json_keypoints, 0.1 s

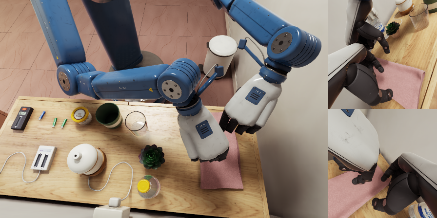R 887 -209 111, 2 10 -100, 98 -22 0, 37, tips 21 26 176, 21 107 178, 9 62 105, -14 57 94, -30 56 85. L 880 -90 116, 4 1 -100, -16 99 1, 37, tips 21 -26 176, 22 -107 178, 9 -62 105, -14 -57 94, -30 -56 85. Camera 916 -390 671, -36 25 -90, 65 76 -4
{"right": {"points": [884.5, -220.9, 230.4, 859.0, -202.9, 111.0, 914.7, -215.5, 110.9], "thumb": [20.9, 25.8, 176.3], "index": [21.2, 106.7, 177.9], "middle": [9.1, 61.8, 105.4], "ring": [-13.9, 56.9, 93.6], "little": [-30.1, 55.8, 84.5]}, "left": {"points": [875.7, -91.6, 236.3, 875.6, -61.5, 116.7, 884.7, -118.2, 116.2], "thumb": [21.5, -25.6, 176.5], "index": [21.7, -106.6, 178.2], "middle": [9.1, -62.1, 105.3], "ring": [-14.2, -57.2, 93.7], "little": [-30.0, -55.7, 84.8]}}

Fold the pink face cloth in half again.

{"right": {"points": [868.7, -223.7, 229.5, 849.1, -191.8, 111.9, 902.9, -211.6, 111.6], "thumb": [21.0, 25.6, 176.3], "index": [21.2, 106.6, 177.8], "middle": [9.0, 61.7, 105.4], "ring": [-13.9, 56.8, 93.5], "little": [-29.7, 55.9, 84.6]}, "left": {"points": [891.0, -90.3, 236.8, 884.3, -59.6, 117.5, 901.2, -114.8, 116.3], "thumb": [21.6, -25.3, 176.6], "index": [21.7, -106.8, 178.2], "middle": [8.3, -62.0, 105.0], "ring": [-14.2, -57.2, 93.6], "little": [-29.6, -55.7, 85.0]}}
